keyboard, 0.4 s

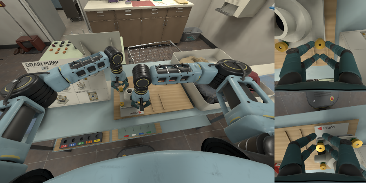R 16 463 241, 0 100 0, -100 0 -5, 13, tips 18 -17 130, 19 13 129, -19 20 131, -19 -20 131. L -105 463 367, 0 100 0, -100 0 -4, 24, tips 19 19 131, 19 -21 132, -19 -9 127, -19 7 127. Base. Head -9 54. Camera 583, 0 82 58, 100 0 0

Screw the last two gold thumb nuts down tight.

R> d13 w8 q48 z20 thumb 0 -1 0 index 0 1 0 middle 0 1 0 ring 0 -2 0 L> a13 s7 q49 z10 thumb 0 4 0 index 0 -3 0 middle 0 -13 3 ring 0 15 3
